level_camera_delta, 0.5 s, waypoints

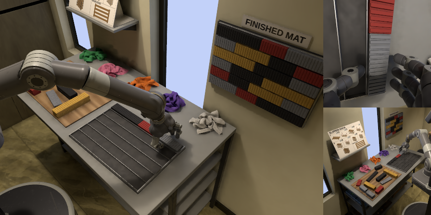R 28 916 814, 21 95 23, 62 -31 72, 55, tips 0 -37 175, 30 41 178, 0 41 178, -30 40 178. Base. Camera 955, 0 66 75, 100 -1 0

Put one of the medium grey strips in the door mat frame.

R494468503500496500511t500490501i500499500m500499500r500501500 B500500500
